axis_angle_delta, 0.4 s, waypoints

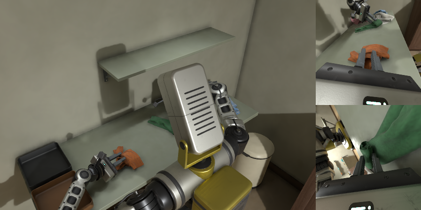R 398 -259 35, -74 30 -60, 56 -23 -80, 22. L 380 102 60, 20 -94 -28, -91 -8 -40, 17. Base. Camera -303 468 917, 61 -52 -60, -65 -76 0

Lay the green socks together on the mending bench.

right position: 0.4 -0.1 0.4
left position: 0.1 -0.1 -0.1; rotation: -0.58 0.29 0.76 0.6
